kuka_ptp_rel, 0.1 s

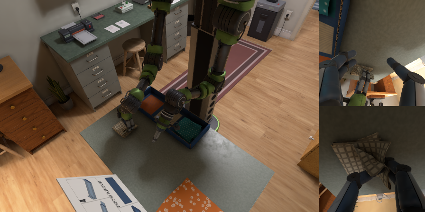R joints -32 33 65 -38 -107 -65, 611 48 40, 16 4 -99, -4 100 3, 0, tips 0 19 132, 12 24 151, -12 26 151. L joints 2 -3 122 -7 -70 -146, 536 233 97, 24 -26 -93, 86 50 8, 70, tips 0 44 145, 12 -43 147, -12 -43 147. Torso joints 625. Base. Camera 828 678 950, -38 -52 -77, -75 65 -7

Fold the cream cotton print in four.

R: SET_index({index_x 0.0, index_y 3.2, index_z -0.3})
R: SET_middle({middle_x 0.0, middle_y 3.3, middle_z -0.4})
L: GRIP(70.2)
